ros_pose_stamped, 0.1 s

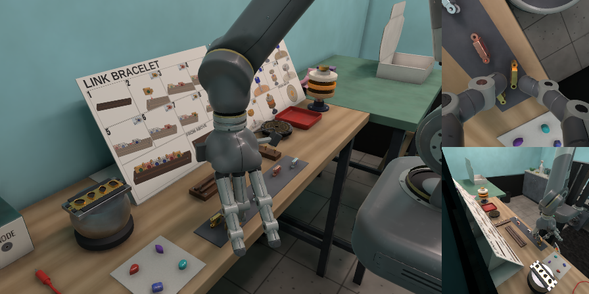R 379 177 47, -9 5 -99, -83 55 10, 13, tips 0 -22 175, 30 121 160, 0 14 176, -30 117 164. Camera 79 600 473, 54 -69 -48, -79 -61 0
pose: {position: {x: 0.3792, y: 0.1775, z: 0.0474}, orientation: {x: 0.470, y: -0.881, z: -0.044, w: 0.026}}
gripper: {position: 0.0127}
thumb: {thumb_x: 0.0000, thumb_y: -0.0223, thumb_z: 0.1747}
index: {index_x: 0.0303, index_y: 0.1212, index_z: 0.1602}
middle: {middle_x: 0.0000, middle_y: 0.0137, middle_z: 0.1758}
ring: {ring_x: -0.0303, ring_y: 0.1170, ring_z: 0.1636}

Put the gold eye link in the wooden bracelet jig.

pose: {position: {x: 0.3793, y: 0.1776, z: 0.0353}, orientation: {x: 0.469, y: -0.881, z: -0.048, w: 0.026}}
gripper: {position: 0.0192}
thumb: {thumb_x: 0.0000, thumb_y: -0.0223, thumb_z: 0.1757}
index: {index_x: 0.0303, index_y: 0.1251, index_z: 0.1566}
middle: {middle_x: 0.0000, middle_y: 0.0207, middle_z: 0.1778}
ring: {ring_x: -0.0303, ring_y: 0.1245, ring_z: 0.1574}
